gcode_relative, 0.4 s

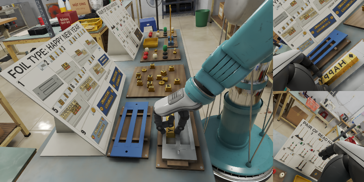R 464 -89 320, 0 0 -100, 100 0 0, 96, tips 15 -12 123, 21 106 124, 4 106 125. L 249 513 27, 1 0 -100, -96 -27 -1, 11, tips 15 -28 124, 15 -66 126, 7 -44 67. Base. Camera 170 821 379, 38 -73 -56, -92 -38 -13

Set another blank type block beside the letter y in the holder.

T2 G91 G1 X0.5 Y-0.3 Z2.0 A0.0 B0.0 C0.0 S10.9
T2 M100 (middle) -0.6 -0.6 1.9
